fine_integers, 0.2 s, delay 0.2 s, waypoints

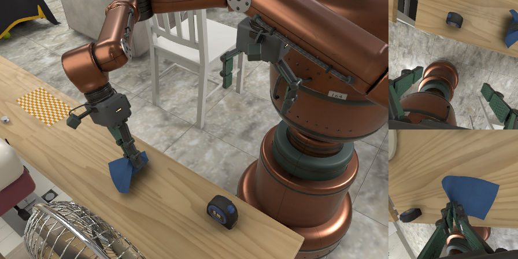R 635 -279 818, 1 43 -90, -3 -90 -43, 3. L 426 -75 984, 0 0 -100, 0 -100 0, 138. Camera 971 173 1466, -56 -43 -71, -61 80 -1
63477,-27935,81804,-26959,495,-64,296,42555,-7491,98392,-31396,6,15,13799

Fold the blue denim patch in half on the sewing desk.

63226,-23542,81897,-27686,521,-35,0,42545,-7508,98380,-31410,6,8,13800
